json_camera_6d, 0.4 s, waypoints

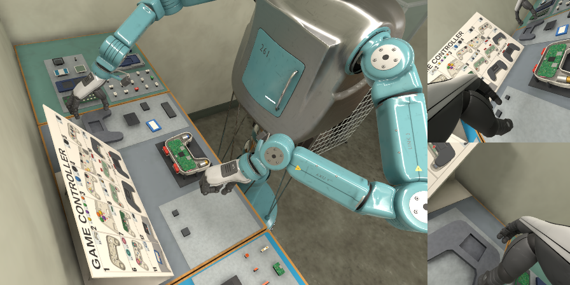R -406 -105 931, -15 64 76, -85 31 -43, 78, tips 15 0 125, 21 93 126, 4 93 125. L 3 130 746, -16 63 76, 98 1 19, 21, tips 15 -22 124, 15 -72 125, 7 -43 74. Base. Camera 756, 15 -64 -76
{"right": {"position": [-0.406, -0.105, 0.931], "rotation": [0.509, 0.706, -0.492, -0.847, 0.312, -0.430], "gripper": 0.078, "thumb": [0.015, 0.000, 0.125], "index": [0.021, 0.093, 0.126], "middle": [0.004, 0.093, 0.125]}, "left": {"position": [0.003, 0.130, 0.746], "rotation": [-0.116, -0.773, 0.624, 0.981, 0.010, 0.195], "gripper": 0.021, "thumb": [0.015, -0.022, 0.124], "index": [0.015, -0.072, 0.125], "middle": [0.007, -0.043, 0.074]}, "base": [0.000, 0.000, 0.000]}

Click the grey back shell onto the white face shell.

{"right": {"position": [-0.396, -0.064, 0.929], "rotation": [0.509, 0.706, -0.493, -0.832, 0.256, -0.493], "gripper": 0.078, "thumb": [0.015, 0.000, 0.124], "index": [0.021, 0.093, 0.126], "middle": [0.004, 0.093, 0.125]}, "left": {"position": [0.003, 0.130, 0.746], "rotation": [-0.115, -0.772, 0.625, 0.981, 0.010, 0.193], "gripper": 0.021, "thumb": [0.015, -0.022, 0.124], "index": [0.015, -0.072, 0.125], "middle": [0.007, -0.043, 0.074]}, "base": [0.000, 0.000, 0.000]}
